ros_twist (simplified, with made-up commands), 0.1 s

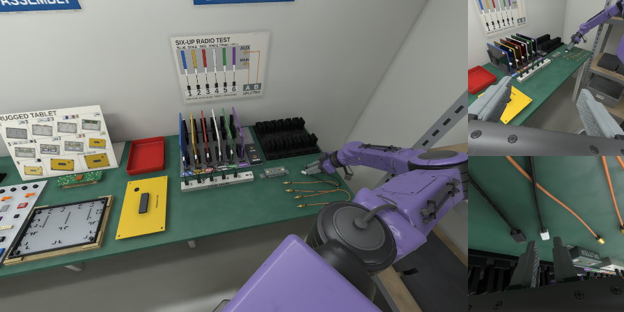R 284 -694 842, 55 17 -82, -30 96 0, 23. L 383 217 1187, 13 -95 -29, -98 -8 -18, 94. Base. Head -42 47. Camera 109 -54 1533, 51 -46 -73, -67 -74 0

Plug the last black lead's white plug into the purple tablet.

right_twist: {linear: {x: 0.039, y: 0.009, z: -0.062}, angular: {x: 0.00, y: 0.00, z: 0.00}}
right_gripper: {position: 0.023}
left_twist: {linear: {x: 0.000, y: 0.000, z: 0.000}, angular: {x: 0.00, y: 0.00, z: 0.00}}
left_gripper: {position: 0.094}
cmd_vel: {linear: {x: 0.000, y: 0.000}, angular: {z: 0.00}}
head: {pan: 0.00, tilt: 0.00}
